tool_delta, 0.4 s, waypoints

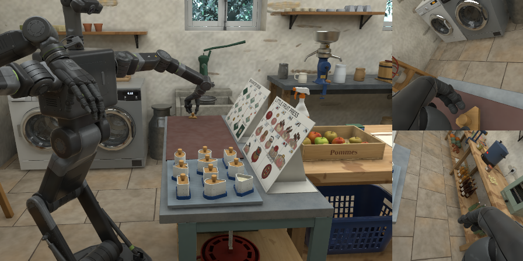R -294 224 832, 0 100 0, 90 0 -44, 96, tips 15 -12 123, 21 106 124, 4 106 125, -13 107 122, -28 104 102. L -20 536 1981, 0 100 0, 81 0 -59, 26, tips 15 -26 124, 24 -67 126, 7 -68 125, -10 -40 66, -21 -39 60. Base. Camera 587, 0 32 95, 100 0 0

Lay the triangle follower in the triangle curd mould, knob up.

R500500500 L500500511500500500474t500493499i500509499m499507500r500500500l500500500 B500500500
